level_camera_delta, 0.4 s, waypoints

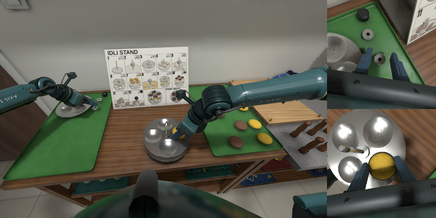R 60 393 292, -34 91 23, 56 0 83, 55. L -365 420 491, 34 79 51, 83 0 -56, 39. Base. Camera 480, 0 69 72, 100 0 0

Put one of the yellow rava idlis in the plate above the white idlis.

R500500499500500500515 L500500500 B500500500
